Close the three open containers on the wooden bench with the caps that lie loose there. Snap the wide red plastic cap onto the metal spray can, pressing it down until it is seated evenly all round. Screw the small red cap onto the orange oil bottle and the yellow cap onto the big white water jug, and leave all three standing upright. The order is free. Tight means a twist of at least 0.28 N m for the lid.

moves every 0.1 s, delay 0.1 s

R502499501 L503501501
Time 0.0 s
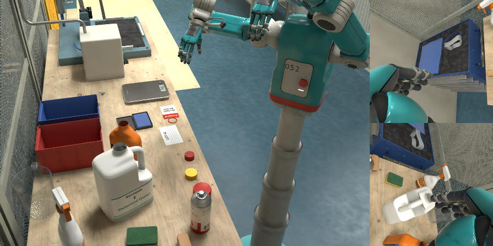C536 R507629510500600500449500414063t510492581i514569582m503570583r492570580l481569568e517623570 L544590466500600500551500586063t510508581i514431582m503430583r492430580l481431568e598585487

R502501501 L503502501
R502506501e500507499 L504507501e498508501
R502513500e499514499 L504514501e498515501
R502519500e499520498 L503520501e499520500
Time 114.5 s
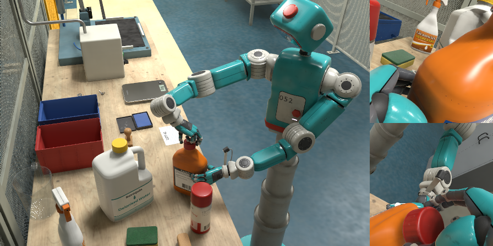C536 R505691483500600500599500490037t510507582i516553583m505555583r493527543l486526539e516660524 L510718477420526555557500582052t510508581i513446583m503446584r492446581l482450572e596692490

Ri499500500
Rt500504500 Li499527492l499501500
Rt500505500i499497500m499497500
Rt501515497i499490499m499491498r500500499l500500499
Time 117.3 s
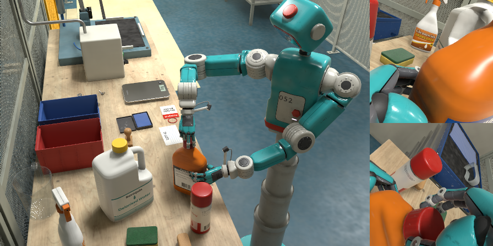C536 R505692484501600501481501402029t511512582i520548582m502554583r494529537l486527534e513660554 L510718478421526555557500582052t510508581i516447583m503446585r492447581l482449573e596692490

R501500500500552501500i493478492
R501500500500552500500e498503481
R501500500500552500500
R501500501500552501500t501538479i501477492m503480492
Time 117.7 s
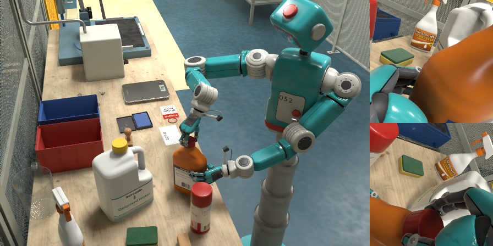C536 R505692483501600501419501442029t517512582i511550583m500551582r494529537l486527534e512662547 L510718478421526555557500582052t509509581i517447583m503447585r492447581l482449573e596692490

R502500501500552500500t498538479
R502500501500552500500t496538479e506505462
R502500501500551500500e505491465
R502500501501543501500e503478472
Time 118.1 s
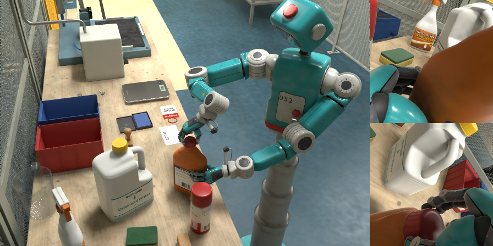C536 R505692483501600500401501513029t505512581i517548582m504554583r494529537l486527534e514662532 L510718478421526555557500582052t508509580i517448583m503447585r492447581l482449573e596692490

R501499502501534501500t509538480e503476479 Lt504468500m500514496l500499500
R500499502500520500500
R501499502t517538480i496482493m499477491
hold
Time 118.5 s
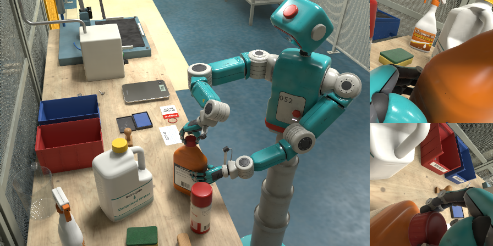C536 R505692483500600500410499543027t500513580i517545582m506554583r494529537l486527534e514656527 L510718478421526556558500582052t508509580i518449583m504447585r492447581l482448573e596692490

Rt519538479
R502500502500501499500
R502500501500506500500e502495494 Lt506468501l500499500
R502501501500511500500t516539478m497479492e503492490
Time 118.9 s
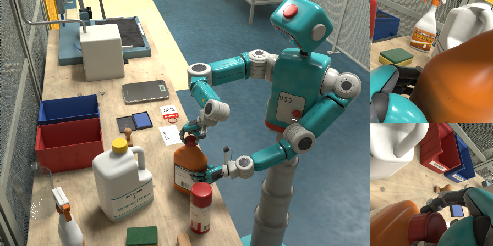C536 R505692483499600500411499547026t504513581i516545582m507553582r494529537l486527534e515656526 L511718478421526556558500582052t508509580i518449583m504447585r492447581l482448573e596692490

R502501501500514500500
R502501501500514499500
R502502502500509499500t514539476i497481492m496476491
R503501501t498516490i499486494m496481493
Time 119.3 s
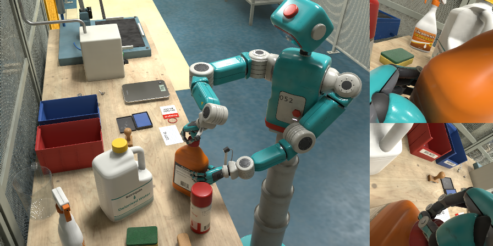C536 R505692483499600500421499561000t520543568i513535579m507543580r494529537l486527534e516654524 L511718478421526556558500582052t506510580i518450583m504448585r493447581l482447573e596692490

Rt495504500m497484494
Rt494501503i500490496 Lt510467501m499513496l500499500
R502499501500500500500t494503500 L503498501500500500500
Rt494504498
